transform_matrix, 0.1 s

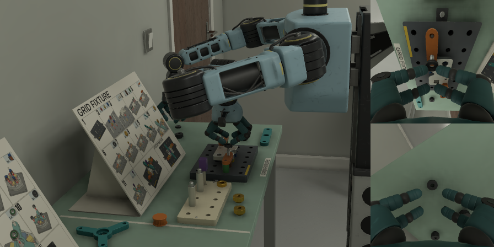R 542 -314 21, 2 5 -100, -89 46 0, 31, tips 19 -24 109, 19 23 109, -19 23 109, -19 -23 109. L 279 35 80, -1 -19 -98, 100 -1 0, 11, tips 19 13 109, 19 -14 109, -19 -11 107, -19 11 107. Base. Camera 17 1439 596, 25 -92 -30, -97 -25 -5
right matrix: -0.457 -0.889 0.021 0.542 -0.888 0.458 0.045 -0.314 -0.050 0.002 -0.999 0.021; gripper: 0.031; thumb: 0.019 -0.024 0.109; index: 0.019 0.023 0.109; middle: -0.019 0.023 0.109; ring: -0.019 -0.023 0.109
left matrix: 0.005 1.000 -0.006 0.279 0.982 -0.006 -0.188 0.035 -0.188 -0.005 -0.982 0.080; gripper: 0.011; thumb: 0.019 0.013 0.109; index: 0.019 -0.014 0.109; middle: -0.019 -0.011 0.107; ring: -0.019 0.011 0.107
base: 0.000 0.000 0.000

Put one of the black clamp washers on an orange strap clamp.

right matrix: -0.457 -0.889 0.021 0.542 -0.888 0.458 0.045 -0.311 -0.050 0.002 -0.999 0.014; gripper: 0.030; thumb: 0.019 -0.023 0.109; middle: -0.019 0.023 0.108
left matrix: 0.005 1.000 -0.006 0.279 0.982 -0.006 -0.188 0.036 -0.188 -0.005 -0.982 0.076; gripper: 0.000; thumb: 0.019 0.011 0.107; index: 0.019 -0.011 0.107
